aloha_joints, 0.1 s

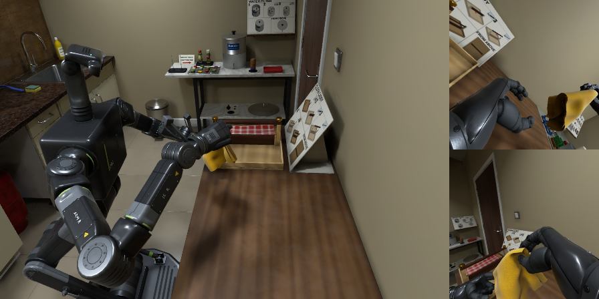R joints 78 55 -53 119 79 -34 57, 476 -60 349, 10 84 -53, 85 21 49, 0, tips 16 42 123, 23 57 125, 6 56 125, -10 43 56, -22 41 51. L joints 21 49 -33 128 14 -16 128, 453 79 191, 21 -98 5, -98 -21 0, 44, tips 15 -17 124, 24 -77 125, 6 -76 125, -10 -40 66, -21 -39 59. Torso joints 250. Base. Camera 519 -928 833, -3 84 -54, 100 0 -4
[0.358, 0.859, -0.570, 2.241, 0.245, -0.285, 2.240, 0.46, 0.015, -0.017, 0.124, 0.024, -0.077, 0.125, 0.006, -0.076, 0.125, -0.010, -0.040, 0.066, -0.021, -0.039, 0.059, 1.363, 0.965, -0.920, 2.078, 1.379, -0.586, 0.997, 0.00, 0.016, 0.042, 0.123, 0.023, 0.057, 0.125, 0.006, 0.056, 0.125, -0.010, 0.043, 0.056, -0.022, 0.041, 0.051, 0.250, 0.000, 0.000, 0.000]

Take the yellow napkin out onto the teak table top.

[0.338, 0.820, -0.548, 2.250, 0.221, -0.322, 2.241, 0.46, 0.015, -0.018, 0.124, 0.024, -0.076, 0.125, 0.006, -0.076, 0.125, -0.010, -0.040, 0.066, -0.021, -0.039, 0.059, 1.359, 0.954, -0.916, 2.108, 1.220, -0.619, 1.150, 0.00, 0.017, 0.050, 0.120, 0.023, 0.053, 0.123, 0.006, 0.052, 0.122, -0.011, 0.042, 0.056, -0.021, 0.041, 0.051, 0.250, 0.000, 0.000, 0.000]
